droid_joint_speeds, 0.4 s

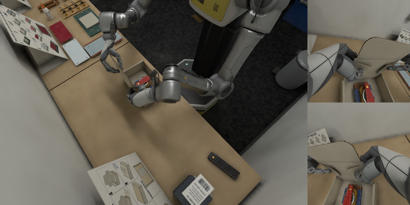R joints 29 27 -23 116 45 -72 74, 639 -65 974, -9 79 -61, 98 -5 -21, 4, tips 17 37 132, 24 56 133, 6 58 133, -11 64 131. L joints 29 15 -9 111 47 -84 56, 647 73 971, -17 -78 -60, -98 5 21, 4, tips 17 -37 130, 24 -56 132, 6 -59 132, -11 -66 130. Torso joints 740. Base. Camera 774 445 1654, -21 -34 -91, -78 62 -5

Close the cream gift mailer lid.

[0.00, 0.00, 0.00, 0.00, 0.00, 0.00, 0.00, 1.00, -0.002, 0.013, -0.003, -0.001, -0.004, 0.001, 0.000, -0.009, 0.001, 0.000, -0.002, 0.000, 0.00, 0.00, 0.00, 0.00, 0.00, 0.00, 0.00, 1.00, -0.006, 0.004, 0.006, 0.000, 0.007, 0.005, 0.001, 0.011, 0.003, 0.000, 0.000, 0.000, 0.000, 0.000, 0.000, 0.000]
